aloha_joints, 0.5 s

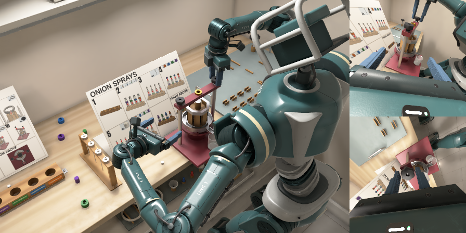R joints 103 15 -79 103 -76 101 -164, 368 3 249, 3 0 -100, -96 27 -3, 39. L joints 131 113 -135 119 -30 65 -82, 327 282 203, 25 -95 -21, -97 -25 0, 109. Torso joints 398. Base. Camera -398 806 1057, 58 -46 -67, -64 -77 -3
[2.290, 1.971, -2.356, 2.070, -0.523, 1.135, -1.436, 0.99, 1.793, 0.261, -1.376, 1.798, -1.333, 1.764, -2.859, 0.36, 0.398, 0.000, 0.000, 0.000]

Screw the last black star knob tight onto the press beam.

[2.290, 1.971, -2.356, 2.070, -0.523, 1.135, -1.436, 0.99, 1.794, 0.261, -1.376, 1.799, -1.333, 1.764, -2.858, 0.27, 0.398, 0.000, 0.000, 0.000]
